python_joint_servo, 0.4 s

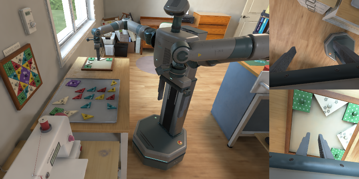R joints 71 95 -79 106 -90 83 36, 399 -641 920, 0 0 -100, -42 -91 0, 28. L joints -14 119 20 120 117 -80 36, 440 434 1118, 0 0 -100, 0 -100 0, 128. Torso joints 700. Base. Camera 897 840 1594, -45 -70 -56, -86 51 5
right.servo_j([1.243, 1.665, -1.371, 1.848, -1.578, 1.444, 0.624])
right.gripper.move(0.028)
left.servo_j([-0.236, 2.078, 0.356, 2.092, 2.043, -1.401, 0.632])
left.gripper.move(0.128)
torso.move(0.700)
base.move(0.000, 0.000, 0.000)

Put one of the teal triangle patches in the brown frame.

right.servo_j([1.246, 1.477, -1.319, 1.970, -1.622, 1.519, 1.072])
left.servo_j([-0.235, 2.077, 0.355, 2.093, 2.042, -1.401, 0.633])
